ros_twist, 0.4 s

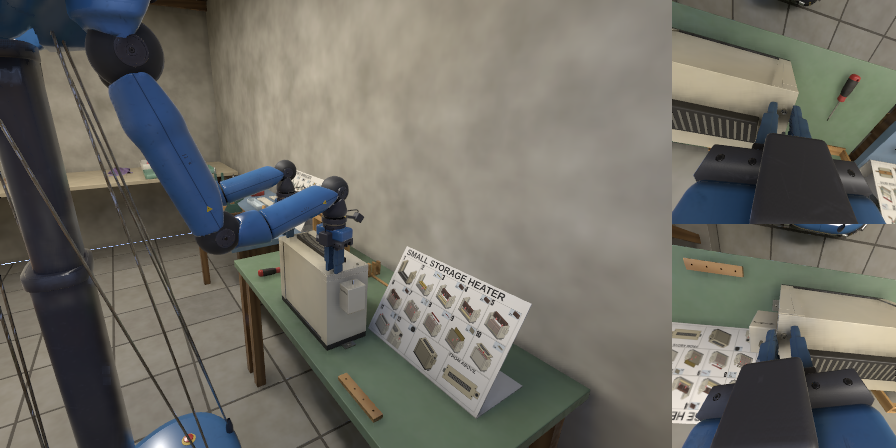R 511 -169 268, 0 0 -100, -32 95 0, 20. L 509 156 269, 0 0 -100, -8 100 0, 20. Base. Camera 51 -956 708, 48 81 -32, 86 -51 0

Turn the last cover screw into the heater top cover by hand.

right_twist: {linear: {x: 0.000, y: 0.000, z: 0.020}, angular: {x: 0.00, y: 0.00, z: 1.00}}
right_gripper: {position: 0.020}
left_twist: {linear: {x: 0.000, y: 0.001, z: 0.019}, angular: {x: 0.00, y: 0.00, z: 0.94}}
left_gripper: {position: 0.020}
cmd_vel: {linear: {x: 0.000, y: 0.000}, angular: {z: 0.000}}
